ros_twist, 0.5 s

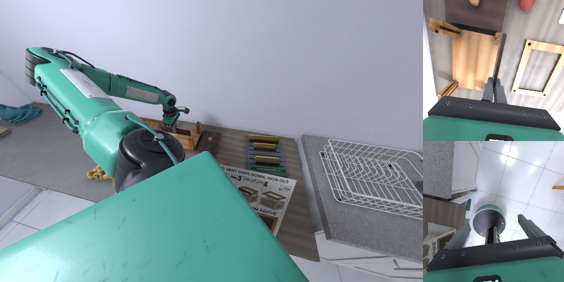R 429 -330 293, 0 0 -100, -34 -94 0, 110. L 235 707 163, 1 0 -100, -72 -69 -1, 5. Base. Head 58 48. Camera 94 68 750, 35 57 -75, 85 -53 0

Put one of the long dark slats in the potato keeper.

right_twist: {linear: {x: 0.000, y: 0.000, z: 0.000}, angular: {x: 0.00, y: 0.00, z: 0.00}}
right_gripper: {position: 0.110}
left_twist: {linear: {x: -0.017, y: 0.017, z: -0.001}, angular: {x: 0.00, y: 0.00, z: 0.00}}
left_gripper: {position: 0.000}
cmd_vel: {linear: {x: 0.000, y: 0.000}, angular: {z: 0.000}}
head: {pan: 0.00, tilt: 0.00}
